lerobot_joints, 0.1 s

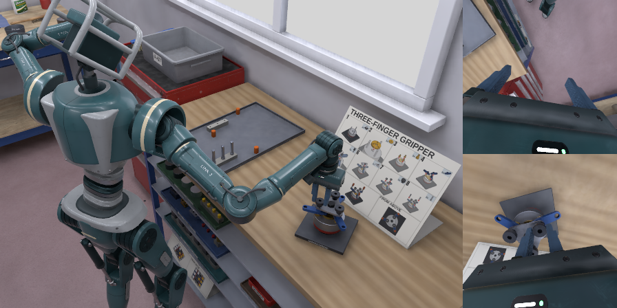R joints -44 62 68 89 -112 109 155, 207 -665 135, 0 0 -100, 7 100 0, 26. L joints 118 64 -89 124 -65 104 -91, 330 248 297, 0 0 -100, -42 91 0, 110. Torso joints 475. Base. Camera -762 -862 1023, 71 37 -60, 45 -89 -1
{"right_j1.pos": -44.1, "right_j2.pos": 61.8, "right_j3.pos": 68.4, "right_j4.pos": 89.1, "right_j5.pos": -111.6, "right_j6.pos": 108.9, "right_j7.pos": 155.0, "right_grip.pos": 24, "left_j1.pos": 117.7, "left_j2.pos": 64.1, "left_j3.pos": -88.6, "left_j4.pos": 124.4, "left_j5.pos": -64.8, "left_j6.pos": 104.3, "left_j7.pos": -91.4, "left_grip.pos": 100, "t1.pos": 475.4, "forward.pos": 0.0, "left.pos": 0.0, "turn_left.pos": 0.0}

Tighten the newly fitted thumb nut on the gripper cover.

{"right_j1.pos": -44.0, "right_j2.pos": 61.8, "right_j3.pos": 68.4, "right_j4.pos": 89.1, "right_j5.pos": -111.6, "right_j6.pos": 108.9, "right_j7.pos": 155.2, "right_grip.pos": 16, "left_j1.pos": 117.7, "left_j2.pos": 64.1, "left_j3.pos": -88.6, "left_j4.pos": 124.4, "left_j5.pos": -64.7, "left_j6.pos": 104.3, "left_j7.pos": -91.4, "left_grip.pos": 100, "t1.pos": 475.2, "forward.pos": 0.1, "left.pos": 0.2, "turn_left.pos": 0.0}
